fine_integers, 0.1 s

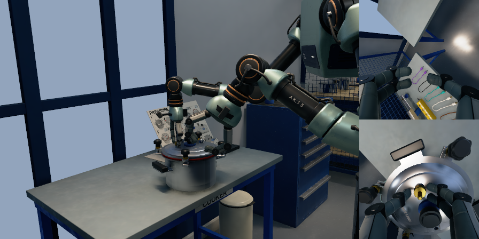R 598 -189 200, 0 0 -100, 41 -91 0, 29, tips 0 -24 145, 12 22 146, -12 23 147. L 438 282 319, 58 0 -81, -81 0 -58, 25, tips 0 22 130, 12 -20 131, -12 -20 130. Base. Camera 322 1064 556, 20 -96 -20, -98 -20 -4
59786,-18917,19996,30690,6610,-57,2895,0,-2362,14534,1152,2212,14605,-1152,2275,14712,43813,28168,31912,-18653,18699,-6005,2483,0,2171,12991,1151,-2042,13052,-1151,-2002,13009,0,0,0

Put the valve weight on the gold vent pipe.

59639,-19300,21663,30686,6612,-64,2944,0,-2389,14528,1151,2276,14629,-1151,2244,14708,43794,28173,31918,-18648,18696,-6009,2483,0,2241,12989,1151,-2051,13044,-1152,-2010,13002,6,4,1
